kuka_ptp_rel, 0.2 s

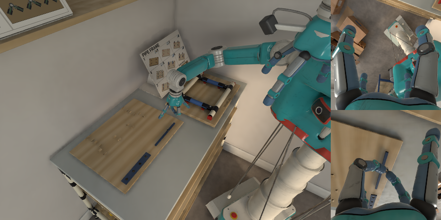R joints 17 64 -18 96 66 -92 -71, 399 -489 896, 0 0 -100, 1 100 0, 5, tips 0 -9 111, 86 0 117, 0 9 111, -83 0 119. L joints 132 18 -76 41 -57 115 -31, 418 -18 1390, 0 0 -100, 0 -100 0, 126, tips 0 73 123, 73 0 123, 0 -73 123, -73 0 123. Torso joints 523. Base. Camera 770 129 1616, -33 -64 -70, -89 45 0

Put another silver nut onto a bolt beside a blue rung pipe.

R: PTP_REL {A1 -2.72, A2 1.81, A3 1.53, A4 1.44, A5 1.14, A6 0.90, A7 -1.01}
R: GRIP(0.2)
R: SET_thumb({thumb_x 0.0, thumb_y 1.3, thumb_z -1.1})
R: SET_middle({middle_x 0.0, middle_y -1.4, middle_z -1.0})
L: PTP_REL {A1 0.05, A2 -0.01, A3 0.02, A4 0.06, A5 0.03, A6 -0.01, A7 0.09}
